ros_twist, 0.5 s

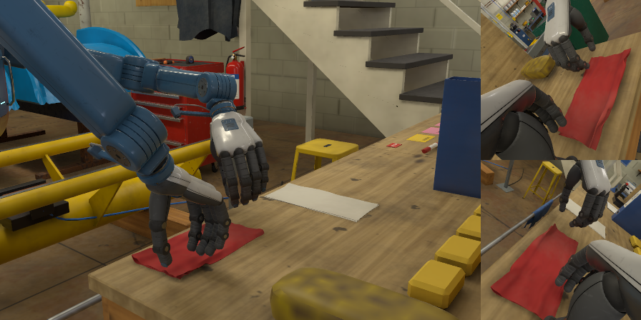R 660 -491 910, -3 -2 -100, 70 71 -3, 56, tips 22 28 176, 30 105 178, 6 106 178, -18 106 173, -39 109 155. L 785 -259 935, 12 -6 -99, -15 98 -8, 56, tips 22 -27 176, 30 -105 178, 6 -105 178, -17 -106 172, -39 -109 155. Camera 681 -1381 1345, 10 96 -28, 99 -11 -1

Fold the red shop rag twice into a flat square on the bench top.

right_twist: {linear: {x: 0.036, y: 0.027, z: 0.014}, angular: {x: 0.04, y: -0.05, z: 0.00}}
right_gripper: {position: 0.057}
right_thumb: {thumb_x: 0.000, thumb_y: 0.000, thumb_z: 0.000}
right_index: {index_x: 0.000, index_y: 0.000, index_z: 0.000}
right_middle: {middle_x: 0.000, middle_y: 0.000, middle_z: 0.000}
right_ring: {ring_x: 0.000, ring_y: 0.000, ring_z: 0.000}
right_little: {little_x: 0.000, little_y: 0.000, little_z: 0.000}
left_twist: {linear: {x: -0.083, y: -0.008, z: 0.004}, angular: {x: -0.05, y: -0.16, z: -0.65}}
left_gripper: {position: 0.056}
left_thumb: {thumb_x: 0.000, thumb_y: 0.000, thumb_z: 0.000}
left_index: {index_x: 0.000, index_y: -0.003, index_z: 0.000}
left_middle: {middle_x: 0.000, middle_y: 0.000, middle_z: 0.000}
left_ring: {ring_x: 0.000, ring_y: 0.000, ring_z: 0.000}
left_little: {little_x: 0.000, little_y: 0.000, little_z: 0.000}
